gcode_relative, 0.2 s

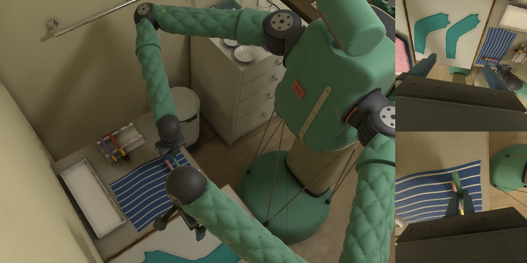R 590 -207 862, 0 0 -100, -100 -2 0, 11. L 738 155 1235, 0 0 -100, 0 -100 0, 110. Base. Camera 908 455 2224, -29 -44 -85, -84 55 0

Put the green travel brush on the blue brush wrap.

T1 G91 G1 X-8.7 Y18.9 Z-9.8 A0.0 B0.0 C0.0 S8.6
